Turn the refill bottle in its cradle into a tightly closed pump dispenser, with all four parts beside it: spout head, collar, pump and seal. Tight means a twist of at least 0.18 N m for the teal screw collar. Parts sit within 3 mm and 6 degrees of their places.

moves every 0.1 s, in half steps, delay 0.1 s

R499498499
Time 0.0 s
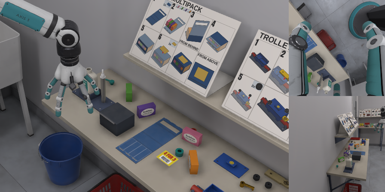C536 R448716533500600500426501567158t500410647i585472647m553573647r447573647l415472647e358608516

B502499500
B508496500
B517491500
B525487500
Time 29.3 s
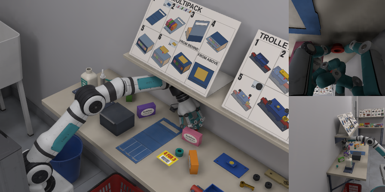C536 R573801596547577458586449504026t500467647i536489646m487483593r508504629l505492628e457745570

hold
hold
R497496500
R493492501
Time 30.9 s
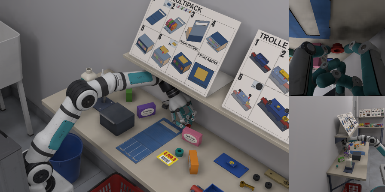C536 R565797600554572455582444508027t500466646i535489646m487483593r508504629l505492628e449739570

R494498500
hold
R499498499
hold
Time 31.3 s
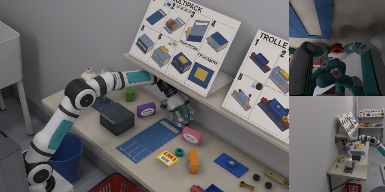C536 R564797601555571455582443509027t500466646i535489646m487483593r508504629l505492628e448738570

hold
hold
R491500490
R481500479499500499500
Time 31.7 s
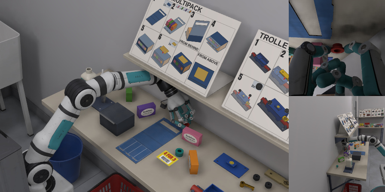C536 R563797601555571455582443509027t500466646i535489646m487483593r508504629l505492628e448738570

R470496470497500497500
R463496466497500497500
R461496463500494497500
R459494461499486499500
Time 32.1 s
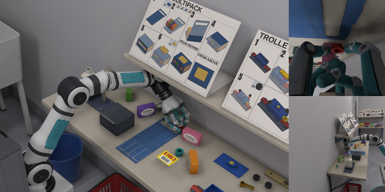C536 R557797595556569454580442511027t500466646i535489646m487483593r508504629l505492628e442733566

R458492460500478500500
R458494460500474500500
R456492461501476501500
R456490467501480504500
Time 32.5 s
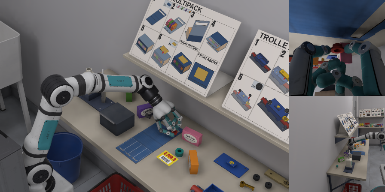C536 R548795586564568464577441524027t500466646i535489646m487483593r508504629l505492628e429724556

R456488470501484504500
R455488471501484504500
R455488471503484506500
R456488470503484506500
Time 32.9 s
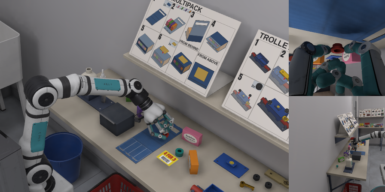C536 R538793580566570474575443534027t500466646i535489646m487483593r508504629l505492628e416720546

R456490470501486504500
R455490471501484504500
R455488471501484504500
R456486472501486504500
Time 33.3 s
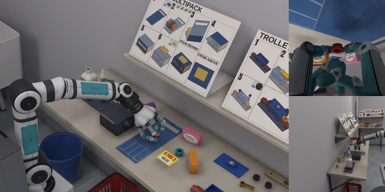C536 R529791575567573483572445542027t500466646i535489646m487483593r508504629l505492628e404718538

R464490479501488504500
R474494483501490504500
R486496491
hold
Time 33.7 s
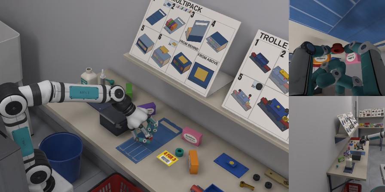C536 R521789571566574489569446548027t500466646i535489646m487483593r508504629l505492628e393719532

hold
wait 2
R500500497
R500498497
R500490500
